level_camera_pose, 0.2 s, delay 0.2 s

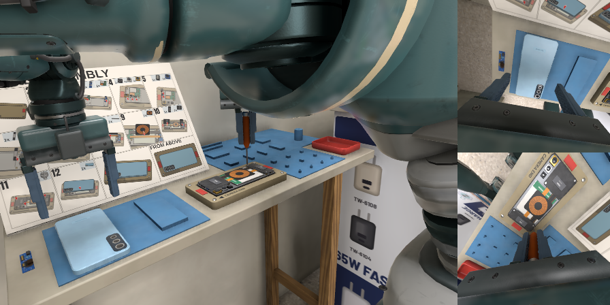R 30 184 654, -1 100 -2, -100 -1 -3, 15. L -244 197 414, 0 100 0, 80 0 61, 92. Base. Camera 271, -2 31 95, 100 6 0
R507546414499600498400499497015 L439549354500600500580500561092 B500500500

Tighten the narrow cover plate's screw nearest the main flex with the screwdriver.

R507545414499600498400499497000
